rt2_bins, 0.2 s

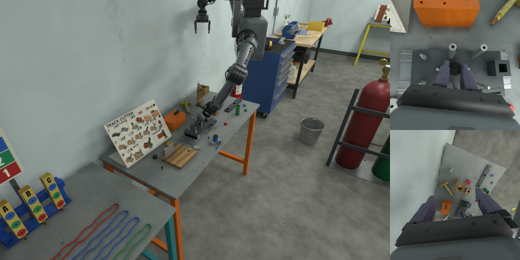R 340 -218 594, 0 0 -100, -100 0 0, 94. L 352 326 86, 45 -38 -81, -64 -77 0, 28. Base. Camera 286 1860 1079, 5 -82 -57, -100 -5 -1

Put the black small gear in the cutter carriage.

0 128 128 128 128 128 128 0 128 128 124 128 128 128 255 128 128 128
